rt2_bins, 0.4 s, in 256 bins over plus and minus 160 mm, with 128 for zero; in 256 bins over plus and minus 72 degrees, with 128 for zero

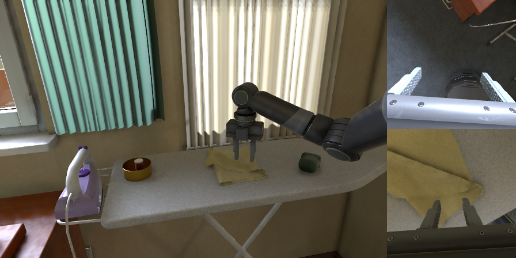R 506 -474 943, -1 0 -100, -98 -21 1, 40. L 641 234 895, 0 0 -100, 0 -100 0, 110. Camera 193 231 1342, 55 -75 -36, -82 -57 -5

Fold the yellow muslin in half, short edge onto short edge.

0 182 146 127 128 128 169 163 128 128 128 128 128 128 0
